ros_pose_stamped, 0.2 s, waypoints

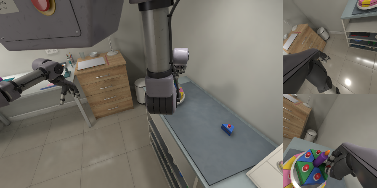R 434 -279 168, 6 0 -100, 100 4 6, 5, tips 15 37 124, 21 57 125, 5 57 125, -12 43 56, -28 40 50. L 167 304 173, -33 4 -94, -94 5 34, 96, tips 15 12 123, 26 -105 124, 5 -106 125, -16 -106 122, -40 -102 103. Base. Camera -325 -279 604, 78 24 -58, 22 -97 -11
right_pose: {position: {x: 0.4344, y: -0.2794, z: 0.1681}, orientation: {x: 0.694, y: 0.719, z: 0.020, w: 0.023}}
right_gripper: {position: 0.0051}
right_thumb: {thumb_x: 0.0151, thumb_y: 0.0368, thumb_z: 0.1241}
right_index: {index_x: 0.0213, index_y: 0.0568, index_z: 0.1253}
right_middle: {middle_x: 0.0050, middle_y: 0.0570, middle_z: 0.1251}
right_ring: {ring_x: -0.0118, ring_y: 0.0427, ring_z: 0.0557}
right_little: {little_x: -0.0278, little_y: 0.0402, little_z: 0.0503}
left_pose: {position: {x: 0.1669, y: 0.3045, z: 0.1732}, orientation: {x: 0.676, y: -0.716, z: -0.132, w: 0.109}}
left_gripper: {position: 0.0960}
left_thumb: {thumb_x: 0.0150, thumb_y: 0.0120, thumb_z: 0.1231}
left_index: {index_x: 0.0259, index_y: -0.1054, index_z: 0.1244}
left_middle: {middle_x: 0.0050, middle_y: -0.1062, middle_z: 0.1253}
left_ring: {ring_x: -0.0161, ring_y: -0.1063, ring_z: 0.1217}
left_little: {little_x: -0.0397, little_y: -0.1020, little_z: 0.1032}
base: {forward: 0.0000, left: 0.0000, turn_left: 0.000}

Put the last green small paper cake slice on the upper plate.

right_pose: {position: {x: 0.4325, y: -0.2795, z: 0.1615}, orientation: {x: 0.694, y: 0.719, z: 0.019, w: 0.023}}
right_gripper: {position: 0.0000}
right_thumb: {thumb_x: 0.0146, thumb_y: 0.0437, thumb_z: 0.1222}
right_index: {index_x: 0.0213, index_y: 0.0536, index_z: 0.1242}
right_middle: {middle_x: 0.0050, middle_y: 0.0520, middle_z: 0.1221}
right_ring: {ring_x: -0.0116, ring_y: 0.0423, ring_z: 0.0560}
right_little: {little_x: -0.0276, little_y: 0.0403, little_z: 0.0502}
left_pose: {position: {x: 0.1671, y: 0.3046, z: 0.1733}, orientation: {x: 0.677, y: -0.717, z: -0.129, w: 0.107}}
base: {forward: 0.0002, left: 0.0002, turn_left: 0.000}
